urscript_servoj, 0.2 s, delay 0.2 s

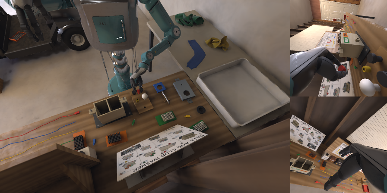R joints 111 17 -48 70 57 -114 38, 546 -153 587, 0 0 -100, 100 0 0, 96, tips 15 -12 123, 21 106 124, 4 106 125. L joints 29 43 -51 110 -1 -30 7, 530 151 133, 72 8 -69, -42 84 -34, 9, tips 15 -29 124, 15 -62 125, 7 -45 63. Torso joints 369. Base. Camera 1021 149 863, -51 5 -86, 10 100 0
servoj([1.9421, 0.3031, -0.8332, 1.2241, 0.9945, -1.9923, 0.6660]) # right
rq_move(0) # right
set_thumb([0.015, -0.012, 0.123]) # right
set_index([0.021, 0.106, 0.124]) # right
set_middle([0.004, 0.106, 0.125]) # right
servoj([0.4976, 0.7584, -0.8973, 1.9193, -0.0128, -0.5186, 0.1166]) # left
rq_move(231) # left
set_thumb([0.015, -0.029, 0.124]) # left
set_index([0.015, -0.062, 0.125]) # left
set_middle([0.007, -0.045, 0.063]) # left
set_torso([0.369])
set_base([0.000, 0.000, 0.0000])

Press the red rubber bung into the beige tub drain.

servoj([0.3485, 0.4358, -0.9248, 1.8204, -0.5391, -0.6192, -0.0058]) # left
rq_move(255) # left
set_thumb([0.017, -0.049, 0.118]) # left
set_index([0.018, -0.043, 0.118]) # left
set_middle([0.007, -0.045, 0.062]) # left
